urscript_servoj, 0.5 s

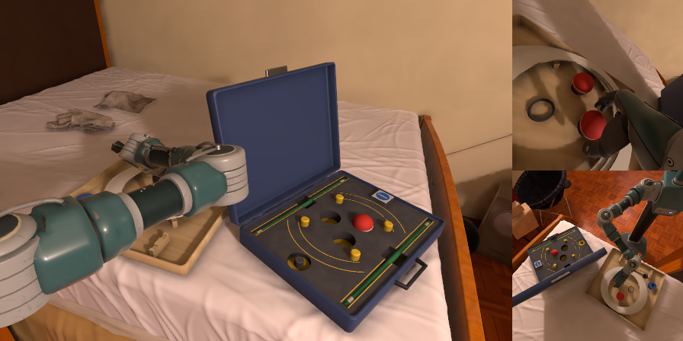R joints 84 41 -100 93 46 -73 90, 634 -173 42, 0 0 -100, 89 -45 0, 71, tips 15 4 124, 24 89 126, 6 90 125, -10 40 66, -21 39 59. Torso joints 578. Base. Camera -179 -452 648, 85 2 -53, 5 -100 4
servoj([1.4610, 0.7139, -1.7452, 1.6178, 0.8029, -1.2709, 1.5781])
rq_move(66)
set_thumb([0.015, 0.004, 0.124])
set_index([0.024, 0.089, 0.126])
set_middle([0.006, 0.090, 0.125])
set_ring([-0.010, 0.040, 0.066])
set_little([-0.021, 0.039, 0.059])
set_torso([0.578])
set_base([0.000, 0.000, 0.0000])

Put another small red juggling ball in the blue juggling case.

servoj([1.4475, 0.7117, -1.7469, 1.6120, 0.7883, -1.2615, 1.5860])
rq_move(92)
set_thumb([0.015, 0.010, 0.124])
set_index([0.023, 0.085, 0.126])
set_middle([0.006, 0.085, 0.125])
set_ring([-0.010, 0.040, 0.065])
set_base([0.000, 0.000, -0.0001])
